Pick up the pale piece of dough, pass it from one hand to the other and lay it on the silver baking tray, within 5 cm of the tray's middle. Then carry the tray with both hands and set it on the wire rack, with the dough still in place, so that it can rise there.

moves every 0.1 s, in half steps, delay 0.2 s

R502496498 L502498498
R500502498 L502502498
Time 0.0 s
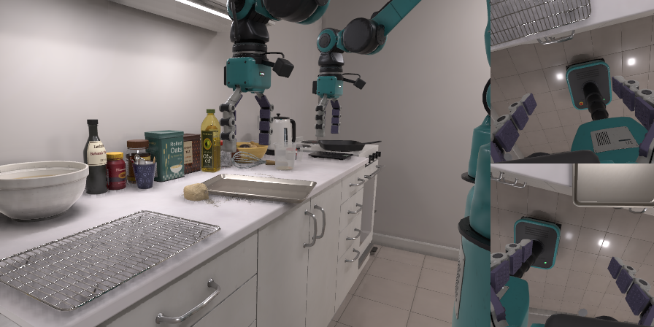C510 R561523500500600500553500585116e619410431 L503522415500600500552501585116e570410353

R500516498e496520504 L502516498e496520504
R500536498e496538504 L500534498e496538504
R500552498e496552504 L500552498e496552504
R502560498e495556507 L500560498e493556507
R502556498e495556505 L502558498e495556505
R502550496e500556500 L502550498e498556502
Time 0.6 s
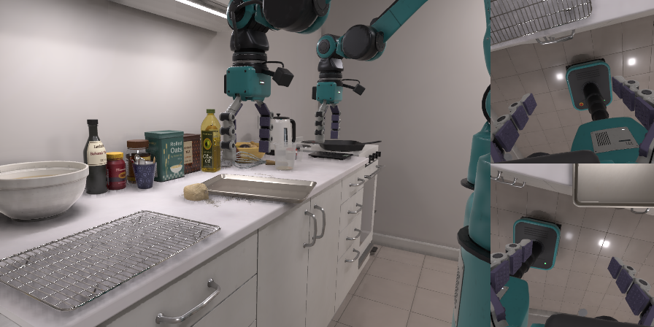C510 R560529500500600500553500585116e619414432 L503527415500600500552501585116e570414354

R502534496e502550496 L502534498e502550496
hold
hold
R500498498 L500500496
hold
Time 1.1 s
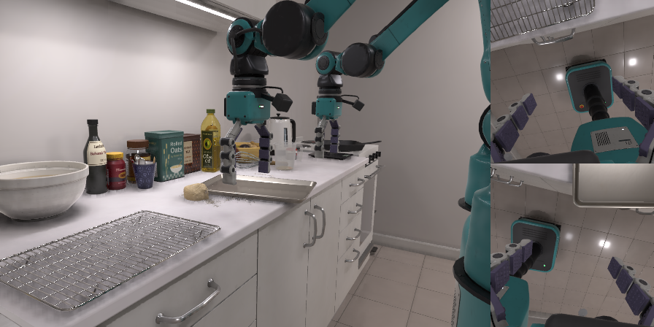C510 R561538500500600500553500585116e619424431 L503537415500600499552501585116e570424353

hold
hold
R495496507502496504500 L499500512502500502500
R490496519501492508500 L492504531503500506493
R479494538500482516500 L484510565507498511500
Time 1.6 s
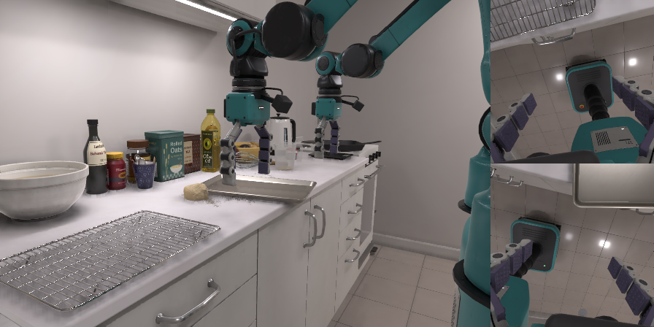C510 R560538500500600500553500585116e619425431 L503537415500600500552501585116e570425353

R469492555501474522500 L475514594510498517488
R462490568501468528500 L466520617512498520500
R457488571502466530500 L463524629514498522495
R455484575502466532500 L462526634515498524500
R453482575502464532500 L462526636515498524494
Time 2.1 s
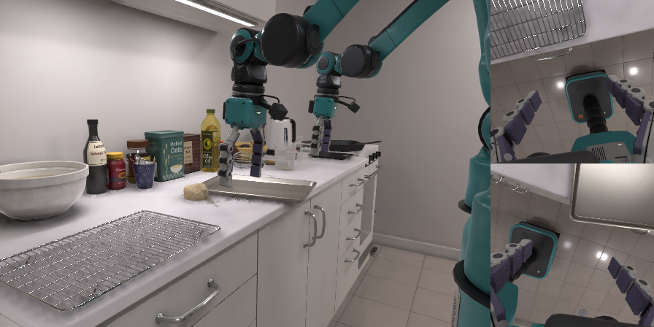C510 R555537510487599499539506592116e617426437 L498540431490599504551501586101e565428362

R453482575502464534500 L462524636517498524500
R455484577502464534500 L462524636517498524495
R455484577502464534500 L460522636517498526500
R455482575504464535500 L460520636515498526495
R455482575504464535500 L460520636515498526500
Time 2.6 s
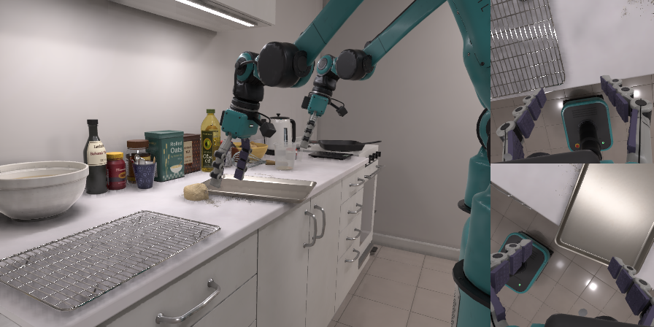C510 R546535524468595494515512598116e614430446 L491546455476596512550501587087e559434375

R455482575502466534500 L460520636515498524495
R453486575502464534500 L459520638517500524500
R453486577502464534500 L459520638517500524495
R453486575502464534500 L459520638517498526500
R455486573502466534500 L460520636515498526495
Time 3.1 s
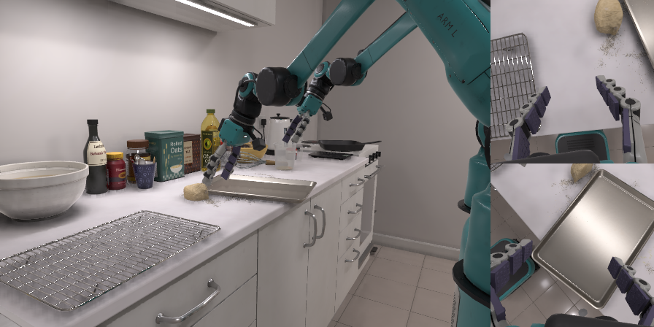C510 R537532540450585484487511599116e610438462 L482551483460589521548501588077e555445391

R455486571502466532500 L460520632515498524500
R460486568502468530500 L461520622516498522500
R467486555501474526500 L468514597514500520500
R475488537502482520500 L478508570510500515500
R486490518501490512500 L490502537
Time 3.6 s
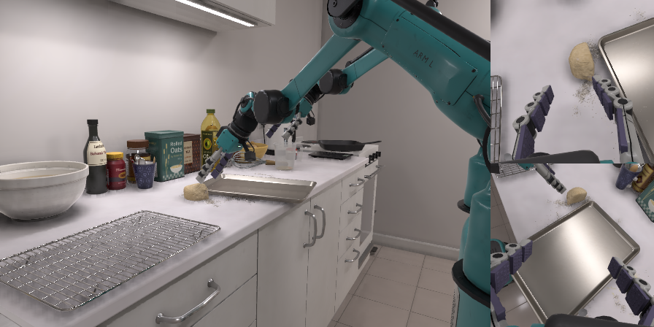C510 R527531556438572470461504592116e606455479 L474556511446579528547501588066e552463407

L496498516504500504503
L498496502502500502503
L498496500502500500503
L500496498502500500496
hold
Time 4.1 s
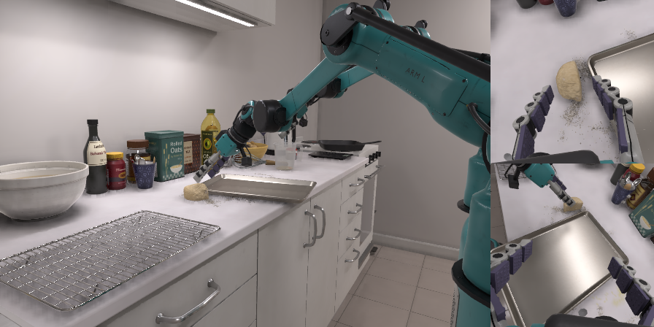C510 R524529561435567465453501588116e604464485 L471557521441574531547500588069e551471411

hold
hold
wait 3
R501494494 L500494496
R501492494 L501492494
hold
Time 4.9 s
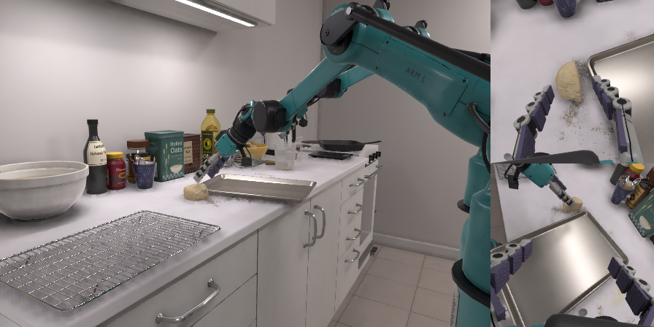C510 R524530561434567465453501588116e604464485 L471557521441574532547499588065e551471411

L500494496
hold
hold
L492506501500500500503
L481518504
L467534510500498500500
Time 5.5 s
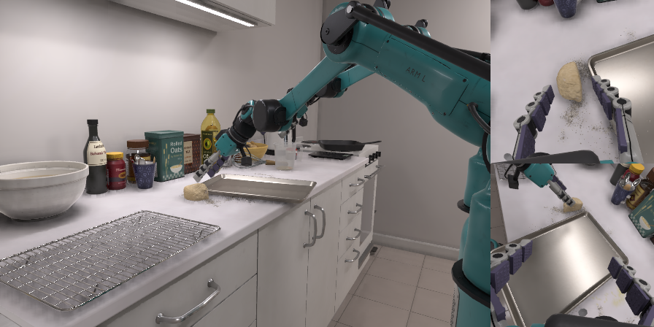C510 R524529561434567465453501588116e604463485 L471557520441574532547499588065e551470411

R500496496 L456544515
L456540515500498500495
L463528508
L472518497
L481512490
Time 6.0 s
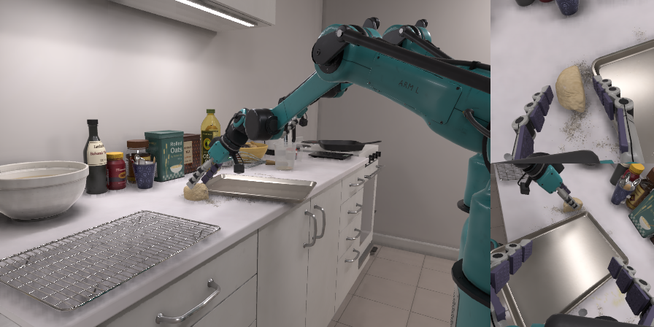C510 R524529561434567465453501588116e604463485 L465564523441574531546500589068e547480414

L487516488
L493520493
L496520498
L500516500
L502510498
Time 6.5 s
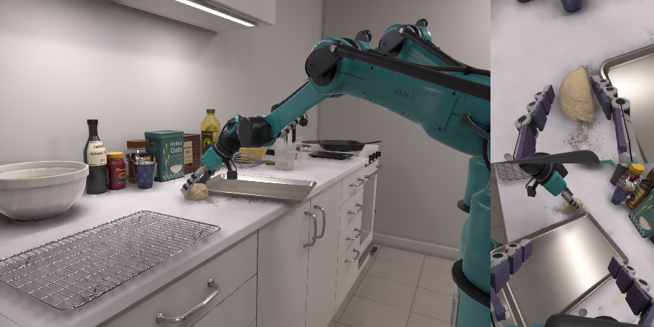C510 R524529560434567465453500588116e605463485 L460568522441574531546500589063e545484415

hold
hold
L500496498500500500474
hold
hold
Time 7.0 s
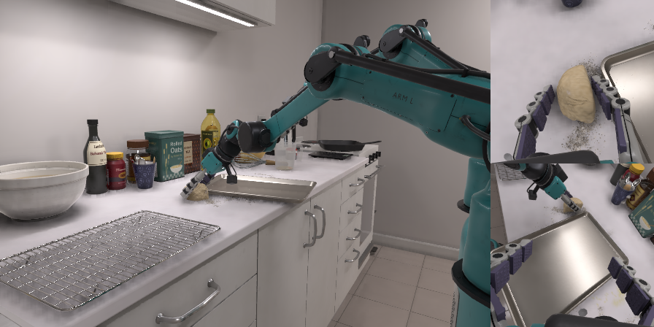C510 R524529560434567465453501588116e605463485 L460571523441574531546500589063e545486415

hold
hold
L500498496500500500496
hold
hold
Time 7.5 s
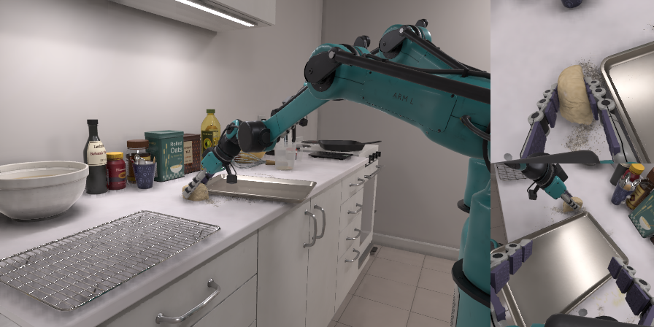C510 R524529560434567465453500588116e605463485 L460571523441574531546500589037e545486415

hold
hold
R498500496 L500488498502502498496
R493506491 L502476498504504496509
R485518488 L506456501509510491500
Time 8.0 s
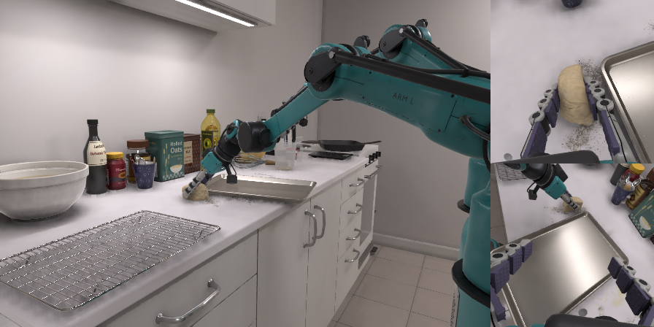C510 R524529560434567465453501588116e604463485 L460571523441574531546500589035e545486415

R480526484 L511442505516516486500
R476532481 L527438513520520482500
R474532481 L546442524523524479500
R478528485 L566452536525526477500
R485520488 L579462546525528475500
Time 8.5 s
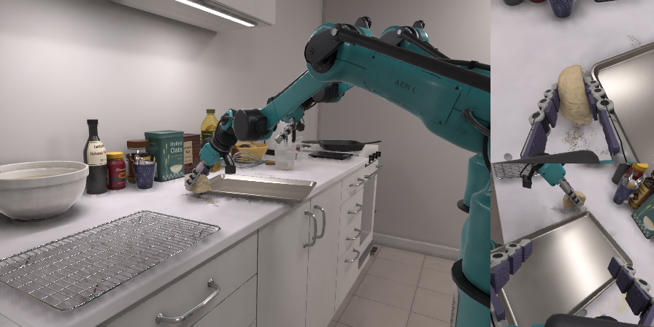C510 R520534558434567465453501588116e603464485 L463563524450576542553488584037e544479412

R491510493 L589468551527528473500
L593470551527530473500
R498498496 L595472551527530473500
L595472551527530473500
L595470551527530473500
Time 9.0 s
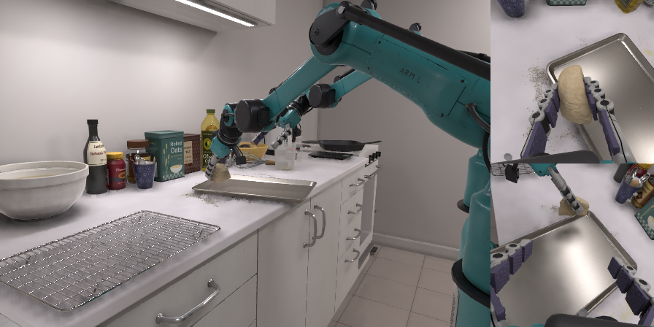C510 R517538557434567465453501588116e601465485 L479556534473573562563465569037e545471409

L594470553527530473500
L593470551527530473500
L587470549527528475500
L568476538522522480500
L549480526516516486500
